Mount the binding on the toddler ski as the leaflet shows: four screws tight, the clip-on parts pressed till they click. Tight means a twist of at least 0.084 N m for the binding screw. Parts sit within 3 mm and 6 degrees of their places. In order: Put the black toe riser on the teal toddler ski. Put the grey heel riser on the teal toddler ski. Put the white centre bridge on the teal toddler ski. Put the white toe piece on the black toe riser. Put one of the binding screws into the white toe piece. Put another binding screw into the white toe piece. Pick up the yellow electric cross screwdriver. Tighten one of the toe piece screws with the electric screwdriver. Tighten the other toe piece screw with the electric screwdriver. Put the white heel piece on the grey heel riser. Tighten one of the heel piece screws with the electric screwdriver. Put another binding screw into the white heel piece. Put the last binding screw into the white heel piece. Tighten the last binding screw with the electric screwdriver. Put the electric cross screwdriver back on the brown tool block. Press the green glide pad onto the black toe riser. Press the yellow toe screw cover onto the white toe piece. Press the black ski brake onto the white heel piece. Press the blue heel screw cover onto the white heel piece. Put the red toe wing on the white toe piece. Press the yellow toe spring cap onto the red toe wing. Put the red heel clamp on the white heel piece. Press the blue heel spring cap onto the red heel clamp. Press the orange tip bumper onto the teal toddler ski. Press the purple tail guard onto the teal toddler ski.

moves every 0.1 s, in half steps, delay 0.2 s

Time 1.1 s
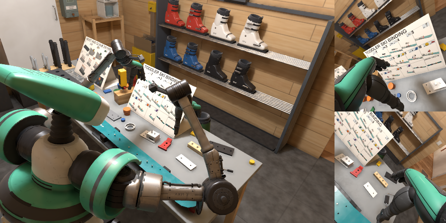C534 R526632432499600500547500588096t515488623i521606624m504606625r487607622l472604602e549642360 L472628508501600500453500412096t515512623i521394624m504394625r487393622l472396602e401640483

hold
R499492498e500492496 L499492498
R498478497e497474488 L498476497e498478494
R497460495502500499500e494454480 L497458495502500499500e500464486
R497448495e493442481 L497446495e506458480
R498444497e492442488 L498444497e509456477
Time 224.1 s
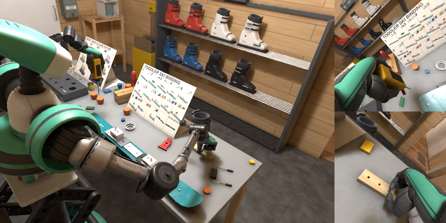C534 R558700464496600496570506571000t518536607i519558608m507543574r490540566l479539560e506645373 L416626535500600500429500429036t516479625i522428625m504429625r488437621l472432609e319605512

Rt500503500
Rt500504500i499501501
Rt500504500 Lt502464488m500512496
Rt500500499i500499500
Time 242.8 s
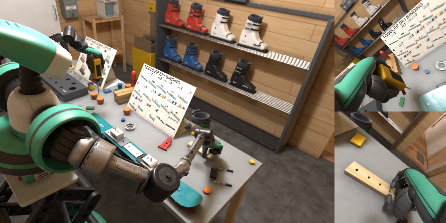C534 R564700458497600496571505570007t517531606i518563608m506543574r491540566l479539559e506643369 L416626535500600500429500429036t516479625i521428625m505429625r488437621l472432609e319606512

Ri500495500 Lr500501500
Rt500501500i500501500
Rt500502500i500501500
Rt500503500 Lt503464487r500498501
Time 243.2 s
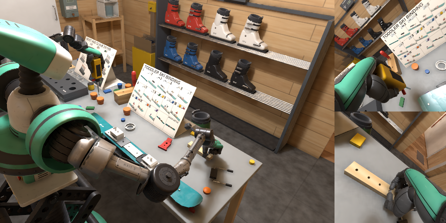C534 R564700458497600496571505570000t517535606i518558608m506543574r491540566l479539559e506643369 L416626535500600500429500429036t516479625i521428625m505429625r488437621l472432609e319606512

Rt500503500
Rt500503500
Rt500503500
Rt500503500
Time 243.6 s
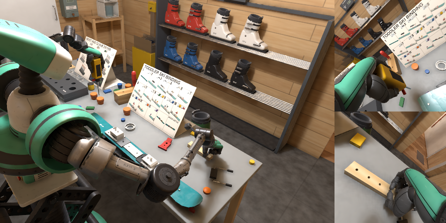C534 R564700458497600496571505570000t517538607i518559608m506543574r491540566l479539559e506643369 L416626535500600500429500429036t516479625i521428625m505429625r488437621l472432609e319606512

Rt500500499i500498500
Rt501502497i501496498m500500497r500500498l500500498
R500500500r500500497
Ri501496498m500500497l501500497
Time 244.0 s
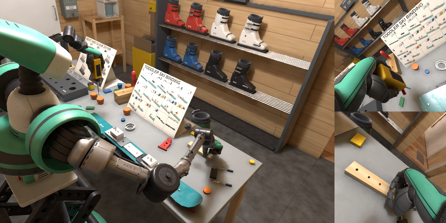C534 R564700458497600496571505570000t517540606i518559608m506543574r491540566l479539559e506643369 L416626535500600500429500429036t516479625i521428625m505429625r488437622l472432609e319606512

Rt500502499m500500497r500500497
R499500498m500500497r500500497l500500498
R499502498m500500497l500500498
Rm500500497r499500497l500500498
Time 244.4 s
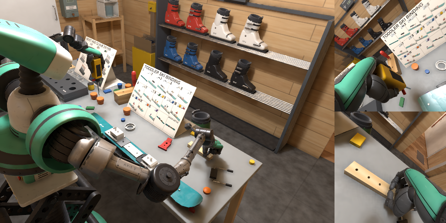C534 R564700458496600496571505570000t518539605i519559607m506543570r491540562l480539556e506643369 L416626535500600500429500429036t516479625i521428625m505429625r488437622l472432609e319606512

hold
Rm500501497r500501498l500501498
Lt502464487m499512496r500499500
hold
Rr499501499l500501499
